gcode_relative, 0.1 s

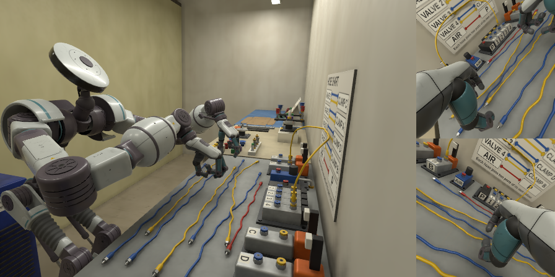R 745 3 61, 5 1 -100, 100 -2 5, 9, tips 24 37 133, 26 79 135, 9 55 92. L 740 304 79, 1 0 -100, -90 43 -1, 41, tips 21 -16 147, 22 -101 148, 9 -54 93. Base. Camera 1027 -892 433, -30 93 -22, 95 32 1

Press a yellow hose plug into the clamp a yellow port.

T1 G91 G1 X-0.6 Y0.0 Z0.0 A-0.2 B0.1 C0.2 S8.9
T2 G91 G1 X-0.5 Y0.6 Z-0.9 A0.0 B0.0 C0.0 S41.3
